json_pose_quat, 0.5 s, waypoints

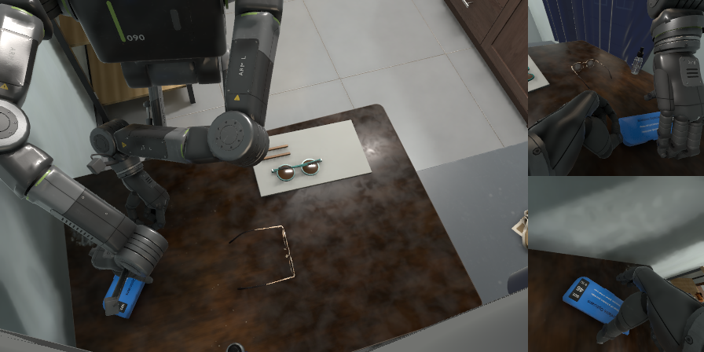R 494 -116 72, 3 7 -100, -40 -91 -7, 96, tips 15 -12 123, 21 106 124, 4 106 125, -13 107 122, -28 104 102. L 404 -74 71, 62 -26 -74, -34 -94 5, 0, tips 17 -40 106, 19 -50 107, 7 -45 63, -10 -43 56, -22 -42 51. Base. Camera 758 159 1019, -45 5 -89, 8 100 1
{"right": {"position": [0.494, -0.116, 0.072], "rotation": [0.035, -0.978, 0.203, -0.007], "gripper": 0.096, "thumb": [0.015, -0.012, 0.123], "index": [0.021, 0.106, 0.124], "middle": [0.004, 0.106, 0.125], "ring": [-0.013, 0.107, 0.122], "little": [-0.028, 0.104, 0.102]}, "left": {"position": [0.404, -0.074, 0.071], "rotation": [0.085, 0.919, -0.152, 0.353], "gripper": 0.000, "thumb": [0.017, -0.040, 0.106], "index": [0.019, -0.050, 0.107], "middle": [0.007, -0.045, 0.063], "ring": [-0.010, -0.043, 0.056], "little": [-0.022, -0.042, 0.051]}, "base": [0.000, 0.000, 0.000]}

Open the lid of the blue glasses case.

{"right": {"position": [0.494, -0.115, 0.072], "rotation": [0.036, -0.979, 0.199, -0.008]}, "left": {"position": [0.410, -0.077, 0.062], "rotation": [0.079, 0.908, -0.189, 0.366], "thumb": [0.018, -0.046, 0.103], "index": [0.020, -0.045, 0.105], "ring": [-0.010, -0.042, 0.056], "little": [-0.021, -0.041, 0.051]}}
